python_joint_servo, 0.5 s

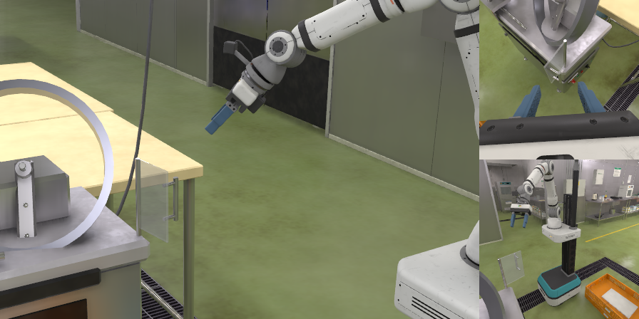R joints -38 14 106 19 21 -27, 534 397 1204, 44 48 -76, 75 -66 1, 61. Torso joints 577. Camera -876 1249 1694, 79 -52 -33, -54 -84 2
arm.servo_j([-0.656, 0.248, 1.847, 0.335, 0.362, -0.465])
arm.gripper.move(0.061)
torso.move(0.577)

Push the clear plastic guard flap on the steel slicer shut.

arm.servo_j([-0.612, 0.428, 1.669, 0.498, 0.478, -0.779])
arm.gripper.move(0.024)
